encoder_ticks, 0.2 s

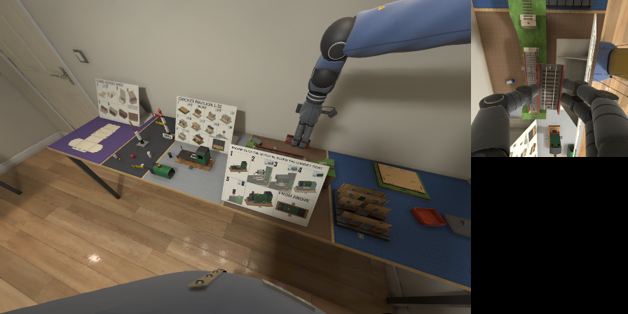R joints 123 33 -120 115 -68 21 -1, 690 -152 303, -1 2 -100, -98 18 1, 38, tips 0 -30 176, 15 31 177, -15 30 178. Torso joints 733. Base. Camera 135 10 748, 66 14 -73, 20 -98 0
3450,2428,682,3359,1273,2283,2038,38,0,-30,176,15,31,177,-15,30,178,733,0,0,2048

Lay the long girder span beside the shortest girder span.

3429,2465,666,3334,1262,2254,1961,24,0,-12,171,15,17,174,-15,16,173,733,0,0,2048
